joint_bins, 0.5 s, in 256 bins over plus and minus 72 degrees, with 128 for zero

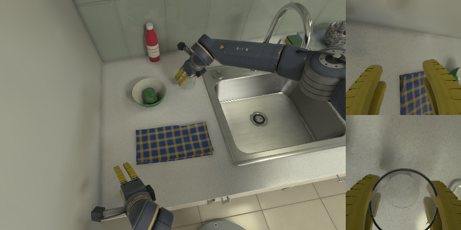R joints 83 11 -103 48 -113 62 12, 857 -100 51, 40 10 -91, 23 -97 0, 72. L joints 10 1 -4 141 35 -135 -49, 507 279 106, 70 23 -68, 72 -15 68, 61. Camera 319 165 719, 48 -16 -86, -38 -92 -4

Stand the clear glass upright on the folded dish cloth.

130 130 127 133 127 129 131 131 128 128 128 128 128 128 128 138
